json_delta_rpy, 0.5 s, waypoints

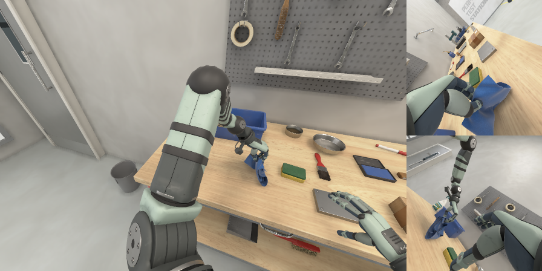R 503 109 164, 14 75 -64, 11 63 76, 81, tips 13 -10 103, 18 89 104, 3 90 105, -11 90 102. L 503 399 100, 8 -3 -100, -87 48 -9, 0, tips 12 -35 102, 17 -48 105, 3 -48 104, -11 -45 103. Camera 93 80 583, 35 72 -60, 90 -43 0

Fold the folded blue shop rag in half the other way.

{"right": {"position": {"x": -0.4, "y": 0.1, "z": 0.0}}, "left": {"position": {"x": -57.3, "y": 17.3, "z": -20.5}, "rotation": {"roll": -3.5, "pitch": -5.5, "yaw": 4.3}, "grip": 0.00, "thumb": {"thumb_x": 2.3, "thumb_y": -8.0, "thumb_z": -3.0}, "index": {"index_x": -0.4, "index_y": 6.4, "index_z": -2.3}, "middle": {"middle_x": 0.1, "middle_y": 1.6, "middle_z": -0.7}, "ring": {"ring_x": 0.0, "ring_y": 0.1, "ring_z": 0.0}}}
